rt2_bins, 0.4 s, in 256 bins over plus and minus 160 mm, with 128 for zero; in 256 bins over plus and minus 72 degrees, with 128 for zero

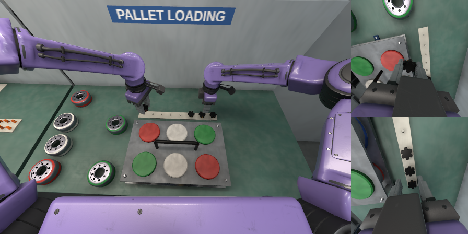R 535 -149 97, -1 -1 -100, 100 -2 -1, 44. L 471 136 175, 1 0 -100, 91 -41 1, 34. Base. Head 0 57. Camera 121 1 646, 54 0 -84, 0 -100 0

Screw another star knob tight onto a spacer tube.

0 129 128 116 128 128 128 137 117 151 113 128 128 140 199 128 128 128 128 128
